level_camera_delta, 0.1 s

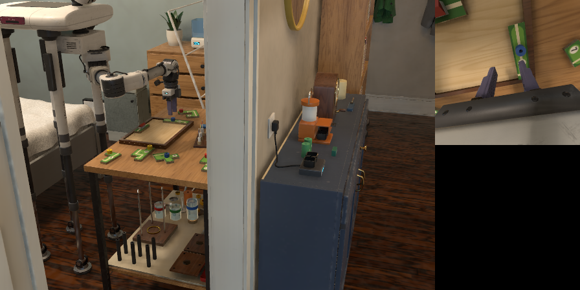R -231 756 2269, 0 100 0, 33 0 94, 42. Base. Camera 820, -1 38 92, 100 1 0

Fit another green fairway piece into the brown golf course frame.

R501501460500500500500 B500500500
